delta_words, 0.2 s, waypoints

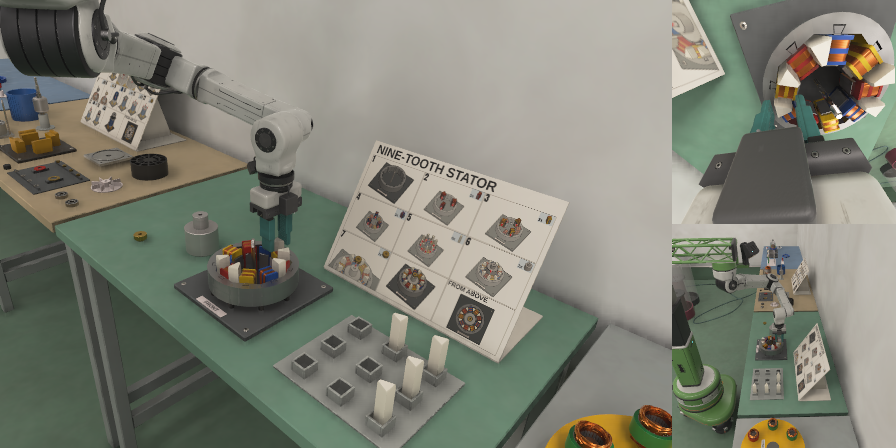R -95 523 925, 0 100 0, -68 0 -74, 33. Base. Camera 616, 2 46 89, 100 -5 0

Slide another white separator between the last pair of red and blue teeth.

R right 3 up 25 near 3 cw 1 B500500500
